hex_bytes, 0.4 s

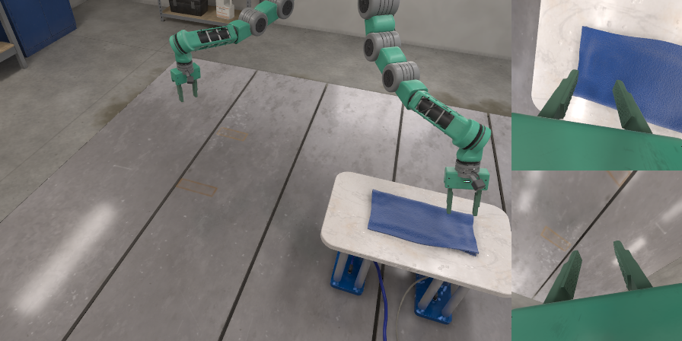R -271 887 1400, 0 100 0, -81 0 -59, 56. L 644 882 770, 10 93 -36, -93 21 29, 60. Base. Camera 1224, 1 68 73, 100 -2 0

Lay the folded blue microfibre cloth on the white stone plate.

8008008008008008007765EE85A49C8008008006D4800800800
